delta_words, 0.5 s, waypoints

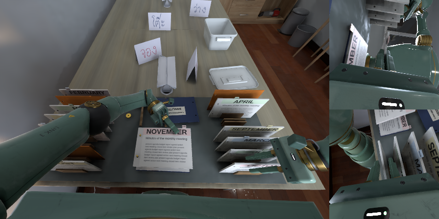R 275 447 93, -64 77 2, 2 -1 100, 26. L 44 493 227, 60 2 -80, -7 -100 -7, 5. Base. Head 2 56. Camera 1342, 0 83 56, 100 0 0

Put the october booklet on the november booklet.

R up 5 tipaway 0 close 26 L down 1 away 2 tipaway 1 open 21 B500500500
